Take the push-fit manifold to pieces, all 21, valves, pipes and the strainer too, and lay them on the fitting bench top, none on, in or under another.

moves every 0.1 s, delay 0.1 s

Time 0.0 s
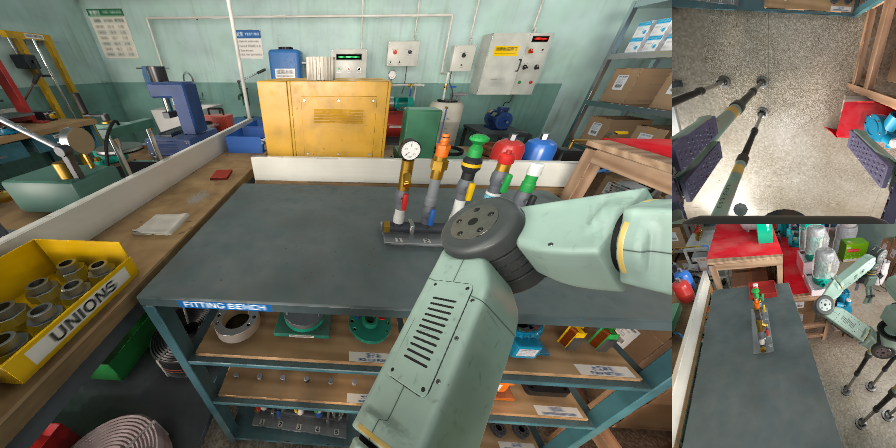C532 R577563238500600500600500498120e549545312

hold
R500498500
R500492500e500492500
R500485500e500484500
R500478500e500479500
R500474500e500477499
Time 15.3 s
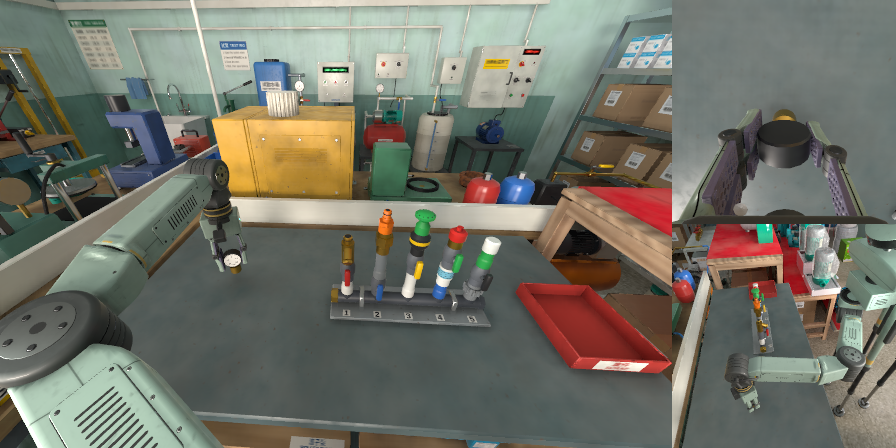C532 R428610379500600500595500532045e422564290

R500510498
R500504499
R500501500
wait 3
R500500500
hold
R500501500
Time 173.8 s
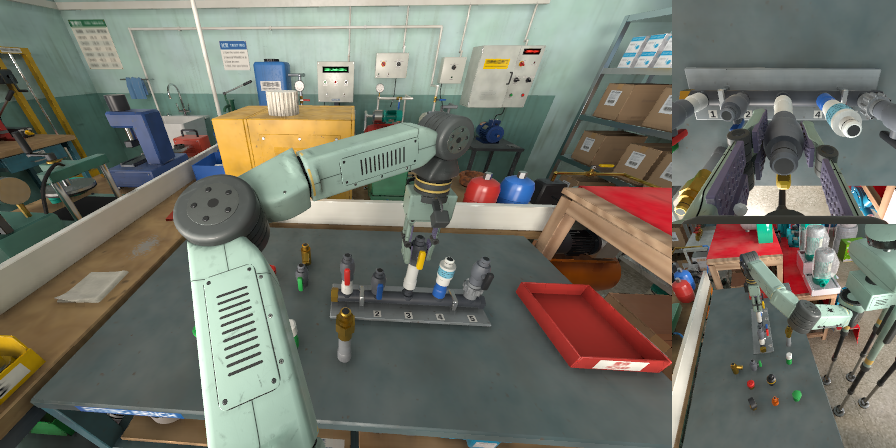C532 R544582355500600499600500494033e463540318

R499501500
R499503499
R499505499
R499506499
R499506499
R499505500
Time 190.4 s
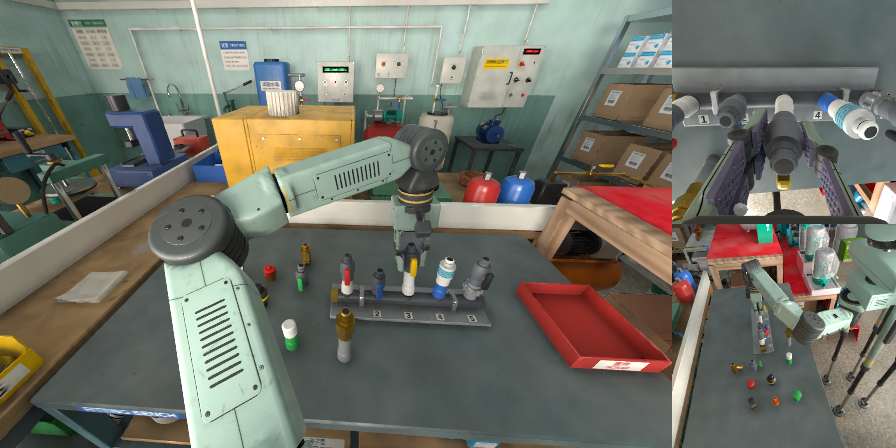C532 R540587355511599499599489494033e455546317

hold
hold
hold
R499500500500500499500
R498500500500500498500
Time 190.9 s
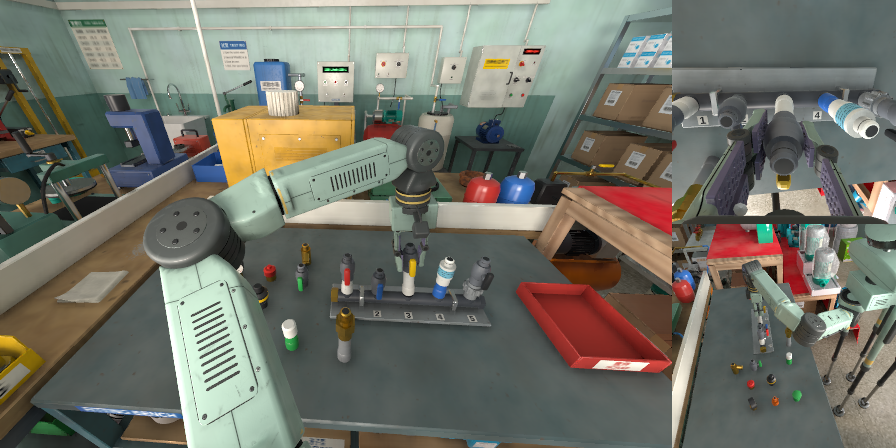C532 R540587355512599500599488494033e453547316

hold
hold
hold
R499500500500500499500
R498500501
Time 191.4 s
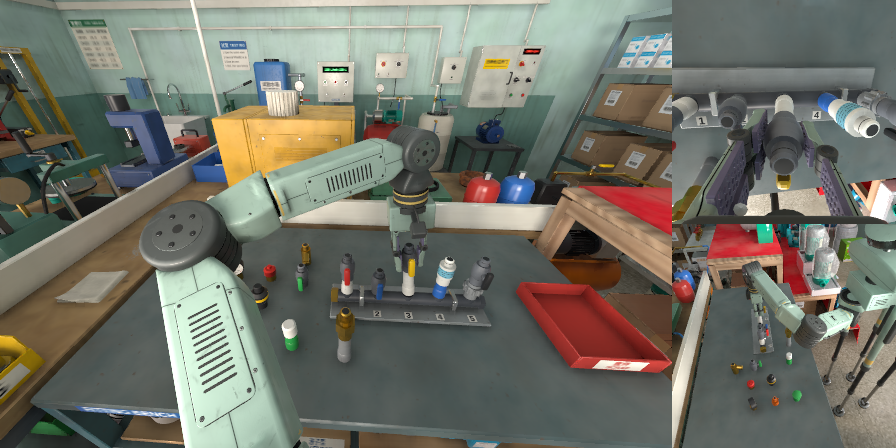C532 R539587355514599500599486494033e452548316

R499500501500500499500
hold
hold
R499500500500500499500
R498500500500500498500
hold
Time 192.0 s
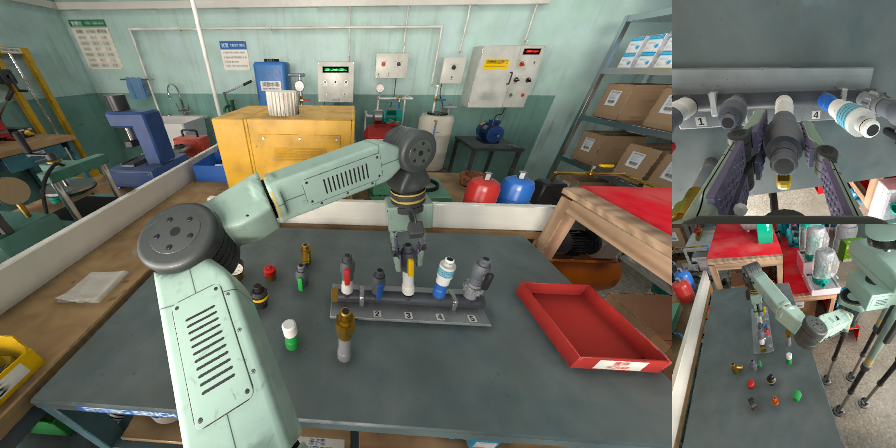C532 R539587355516599499598484494033e451549315

hold
hold
R499500499500500499500
R498500499500500498500
hold
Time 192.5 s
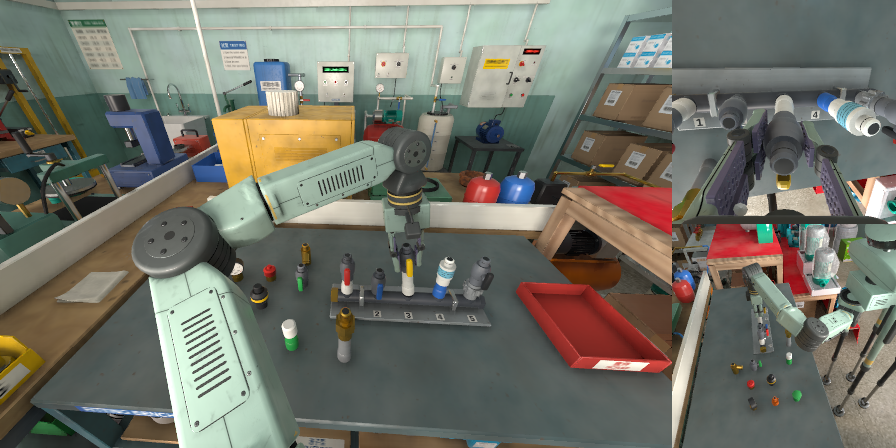C532 R538587355519598500598481494033e449550315

hold
R500500500
hold
hold
R498500500500500499500
R497501500500500498500
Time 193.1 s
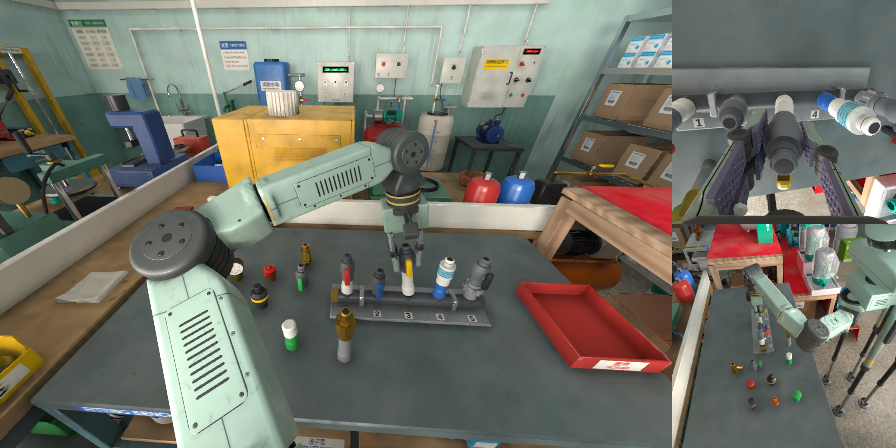C532 R538587355519598500598481494033e449550314

hold
hold
hold
R499500500500500500500
R498500501500500499500
hold
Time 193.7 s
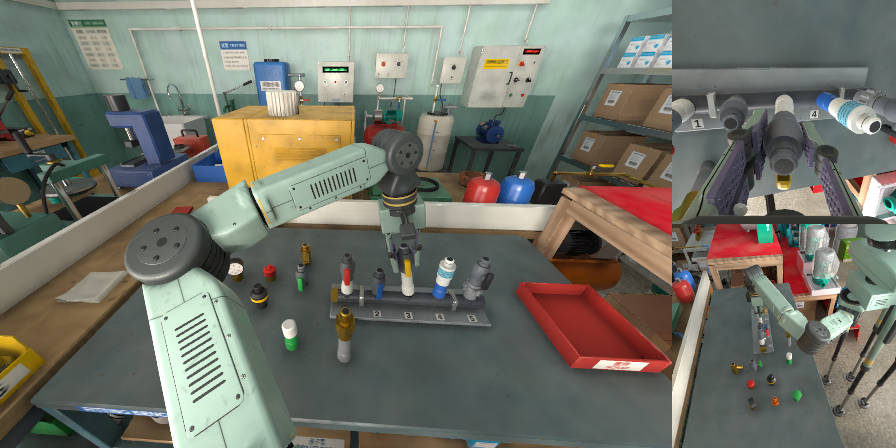C532 R537587355522598500597478494033e447551314

hold
hold
R501500500500500502500
R503499500500500504500e508490502
R505499500500500505500
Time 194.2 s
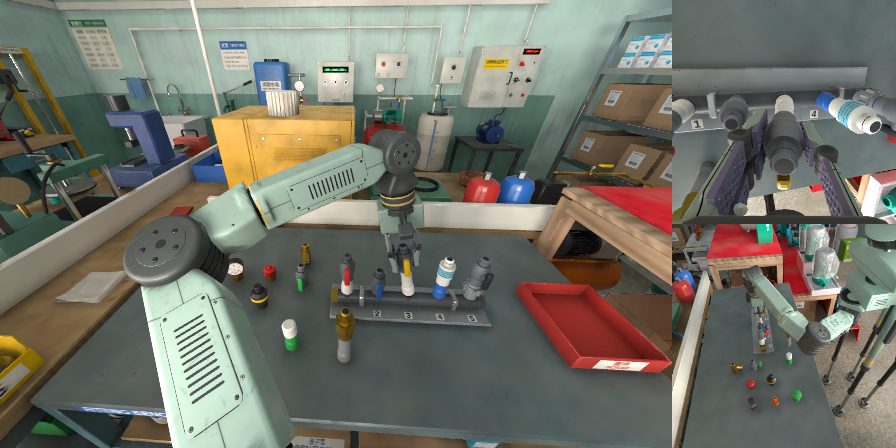C532 R537587355522598499597478494033e447552314

R506499500500500506500
R506499500501500506500
R506500499501500505500
R505500499500500505500
R505500500500500505500
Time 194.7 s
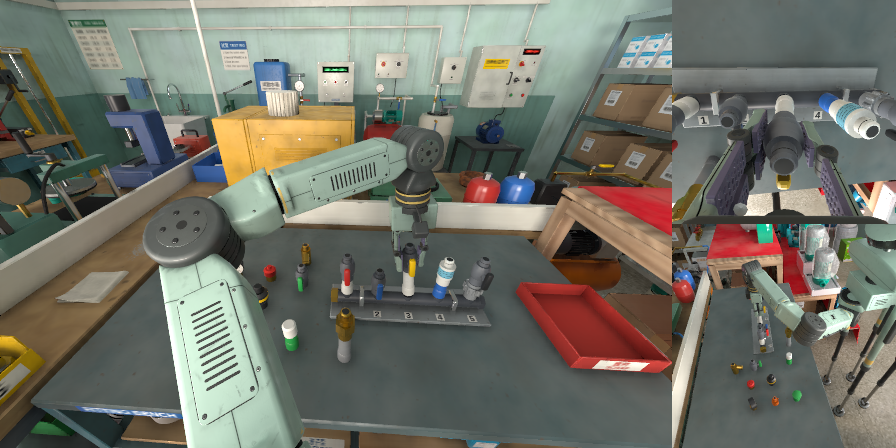C532 R540587355511599500599489494033e454546316

R506500500500500505500
R506500499500500506500
R505499499500500505500
R503500500
hold
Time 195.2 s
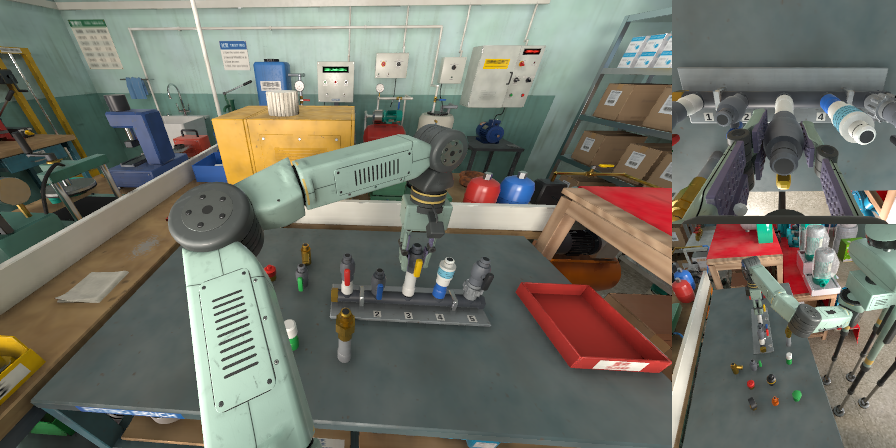C532 R543587354501600500600499494033e461542318

R501501501
R501502501
R500502500
R500502500
R500502500
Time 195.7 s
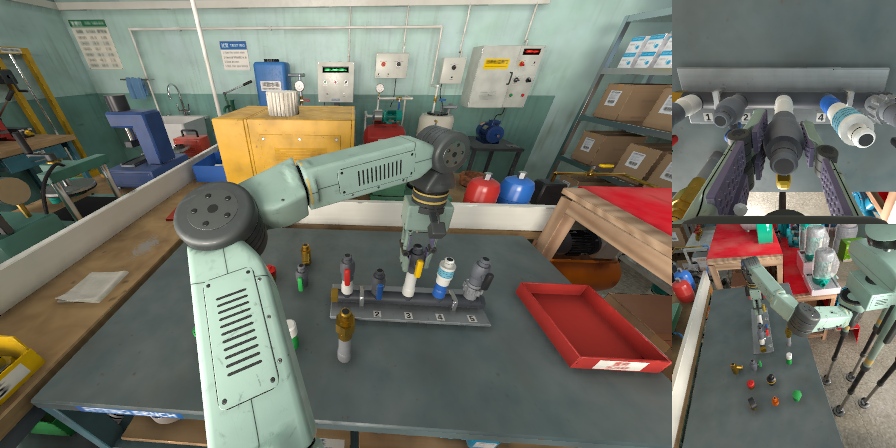C532 R543588355500600499600500494033e462542319

R500502501
hold
hold
R499501500501500499500
R499501500501500497500
hold
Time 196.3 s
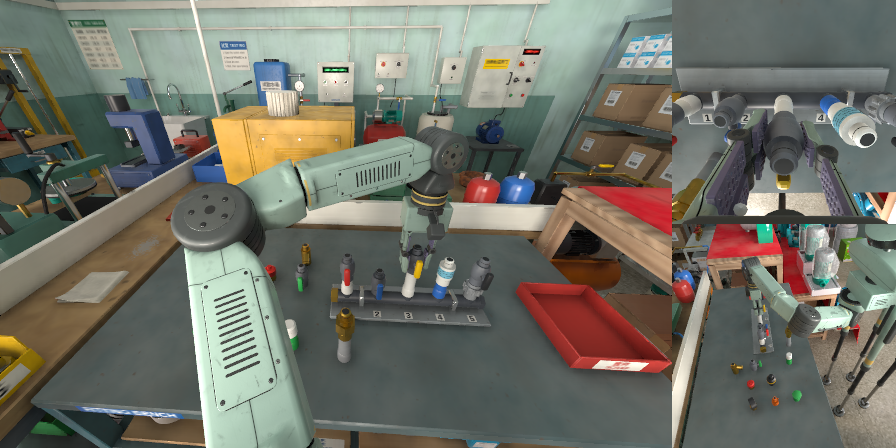C532 R543588355502600500600498494033e461543319

R499500500
hold
hold
R499500500499500499500
R499500500499500498500
R499500500500500498500
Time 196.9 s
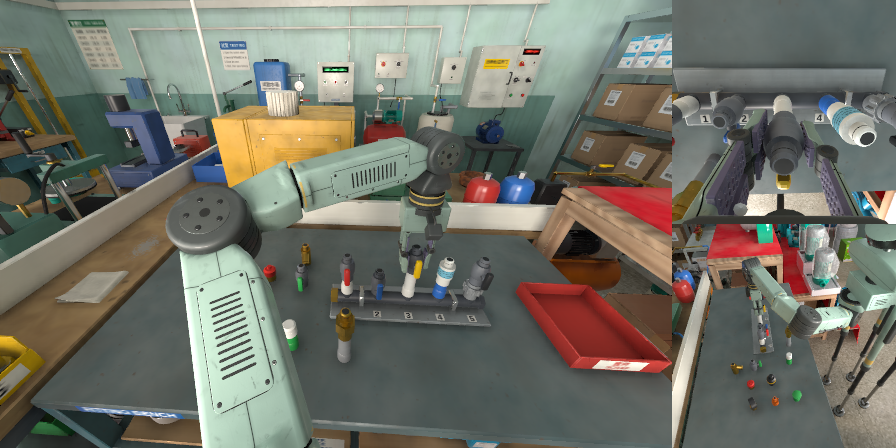C532 R543588355504600500600496494033e459544318

hold
hold
R499499500500500498500
R499499500500500497500
hold
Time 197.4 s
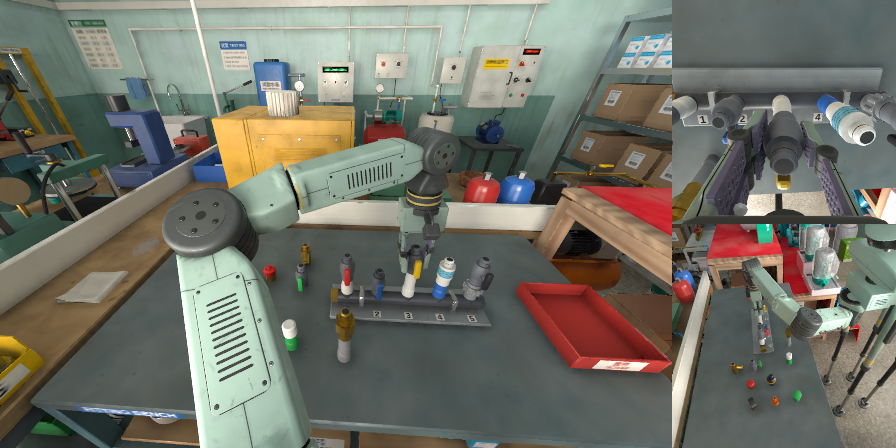C532 R543588355506600500600494494033e458545318

hold
R499498500500500498500
R499498499500500497500
hold
hold
